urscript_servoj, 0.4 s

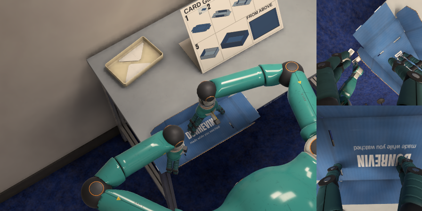R joints 102 48 -68 101 84 -91 -15, 497 -72 16, 1 0 -100, 0 100 0, 126, tips 0 -75 146, 12 74 146, -12 74 147. L joints 117 69 -79 130 -87 80 43, 409 120 84, 11 -5 -99, 69 -71 11, 90, tips 0 54 145, 12 -53 146, -12 -52 146. Torso joints 379. Base. Camera -219 395 1676, 46 -18 -87, -52 -85 -10
servoj([1.7760, 0.8442, -1.1932, 1.7688, 1.4673, -1.5854, -0.2651]) # right
rq_move(0) # right
set_thumb([0.000, -0.075, 0.146]) # right
set_index([0.012, 0.074, 0.146]) # right
set_middle([-0.012, 0.074, 0.147]) # right
servoj([2.0491, 1.1967, -1.3790, 2.2743, -1.5156, 1.4017, 0.7453]) # left
rq_move(74) # left
set_thumb([0.000, 0.054, 0.145]) # left
set_index([0.012, -0.053, 0.146]) # left
set_middle([-0.012, -0.052, 0.146]) # left
set_torso([0.379])
set_base([0.000, 0.000, 0.0000])

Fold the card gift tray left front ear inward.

servoj([1.7588, 0.8435, -1.2030, 1.7696, 1.4597, -1.5719, -0.2754]) # right
rq_move(19) # right
set_thumb([0.000, -0.068, 0.148]) # right
set_index([0.012, 0.066, 0.149]) # right
set_middle([-0.012, 0.071, 0.148]) # right
servoj([2.0254, 1.2649, -1.3497, 2.3045, -1.4504, 1.4217, 0.4047]) # left
rq_move(73) # left
